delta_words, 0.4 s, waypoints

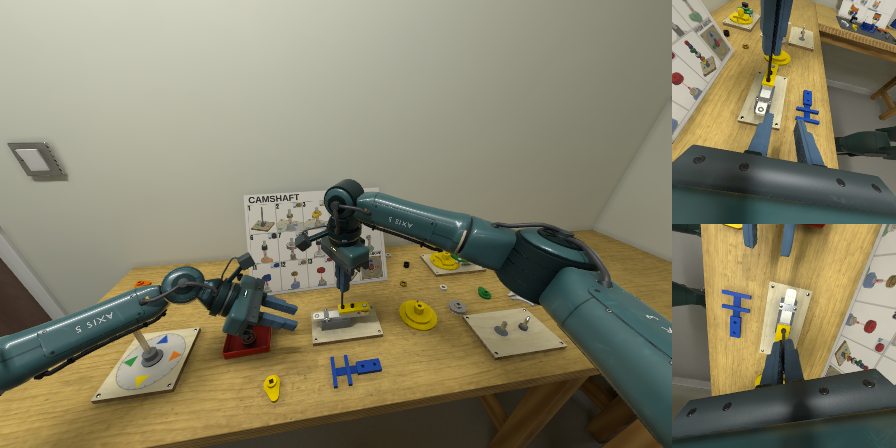R 16 356 389, 0 100 0, -55 0 83, 4. L -96 392 330, 84 53 12, 15 0 -99, 30. Base. Camera 1315, 0 46 89, 100 0 0

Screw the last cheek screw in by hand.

R up 3 tipaway 0 close 4 L right 0 B500500500
